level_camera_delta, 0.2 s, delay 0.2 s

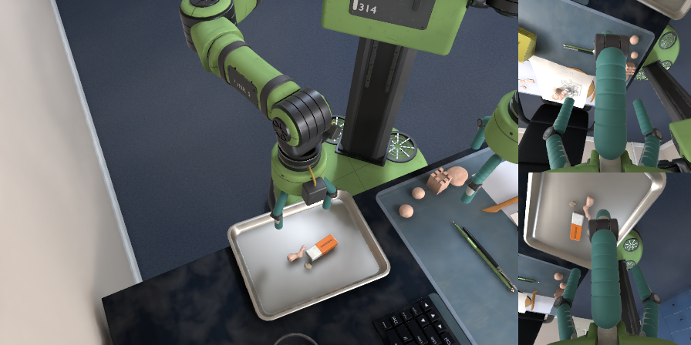R 41 720 413, 0 100 0, -99 0 11, 91. L 318 594 378, 0 100 0, -93 0 36, 102. Camera 841, -3 83 55, 100 3 0

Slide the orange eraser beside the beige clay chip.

R445467546500515500504 L500499500
